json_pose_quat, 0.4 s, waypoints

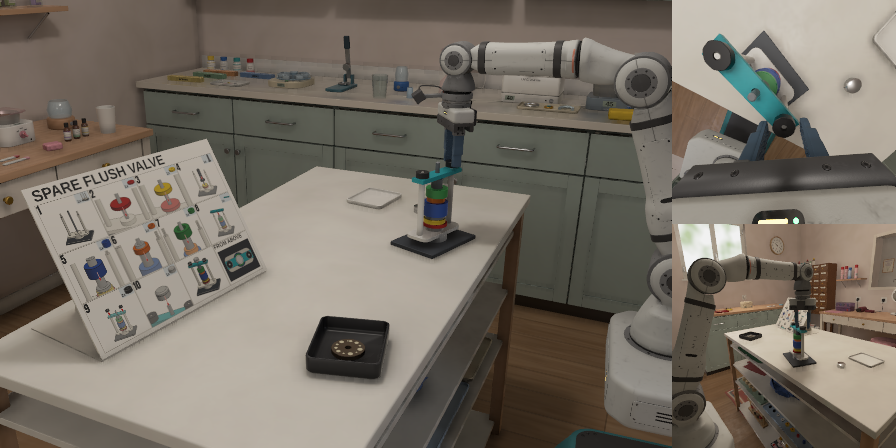R 554 -61 191, 0 0 -100, 53 -85 0, 41. Base. Camera 261 1426 597, 34 -87 -35, -93 -36 0
{"arm": {"position": [0.554, -0.061, 0.191], "rotation": [0.001, -0.961, -0.276, -0.001], "gripper": 0.041}, "base": [0.000, 0.000, 0.000]}

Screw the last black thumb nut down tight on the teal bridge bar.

{"arm": {"position": [0.555, -0.061, 0.189], "rotation": [0.002, -0.921, -0.390, -0.001]}}
